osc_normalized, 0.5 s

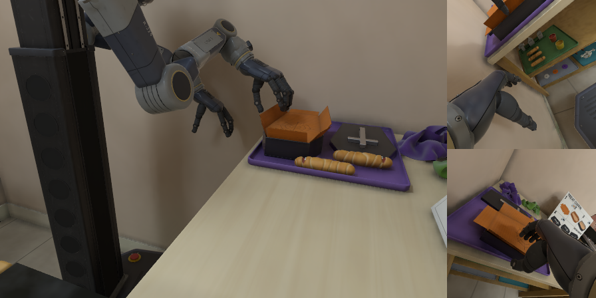R 407 144 888, 21 -7 -98, 93 -29 22, 57, tips 15 11 124, 21 83 125, 4 83 125, -12 83 122, -28 85 109. L 209 261 762, 0 0 -100, -100 9 0, 96, tips 15 12 123, 21 -106 124, 4 -106 125, -13 -107 122, -28 -104 102. Base. Camera 423 -705 1102, -16 91 -38, 98 18 2

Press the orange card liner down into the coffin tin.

[-0.018, 0.006, 0.168, 0.000, 0.000, 0.000, -0.19, 0.000, 0.000, 0.000, 0.000, 0.000, 0.000, 0.000, 0.000, 0.000, 0.000, 0.000, 0.000, 0.000, 0.000, 0.000, 0.000, 0.000, 0.000, 0.000, 0.000, 0.000, -1.00, 0.000, 0.000, 0.000, 0.000, 0.000, 0.000, 0.000, 0.000, 0.000, 0.000, 0.000, 0.000, 0.000, 0.000, 0.000, 0.000, 0.000, 0.000]
